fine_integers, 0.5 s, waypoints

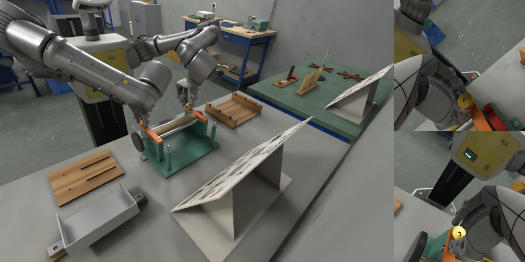R 539 -42 134, 0 0 -100, -99 13 0, 25, tips 15 29 134, 26 70 136, 7 72 134, -11 45 62. L 538 174 133, 1 0 -100, 99 -13 1, 25, tips 15 -29 134, 25 -71 134, 6 -69 135, -11 -44 62. Base. Camera 1074 -296 554, -55 56 -62, 67 74 7
53866,-4240,13417,-20655,23611,37,2546,1507,2918,13389,2572,7016,13576,679,7154,13384,-1062,4523,6201,53758,17433,13308,23571,20653,38,2515,1495,-2867,13422,2512,-7070,13440,634,-6933,13544,-1083,-4447,6212,0,0,0

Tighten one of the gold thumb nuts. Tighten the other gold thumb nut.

53962,-3880,13461,-30221,8484,11,2727,1540,3007,13364,2578,6740,13588,672,7759,13569,-1063,4303,7094,53823,17904,13250,8444,30204,52,2666,1452,-2755,13432,2533,-7102,13525,668,-6847,13546,-1085,-4363,7174,3,9,-6
